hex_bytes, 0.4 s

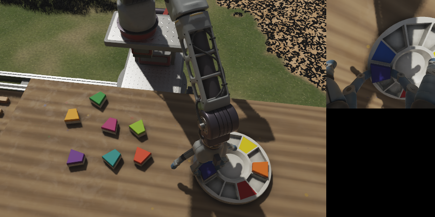R 133 832 376, 0 100 0, 95 0 30, 126, tips 18 -98 131, 18 104 128, -18 30 148, -18 -29 147. Camera 1716, 0 82 58, 100 0 0

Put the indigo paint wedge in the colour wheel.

7FB80182D800800800000800800800800800800800800800800800800
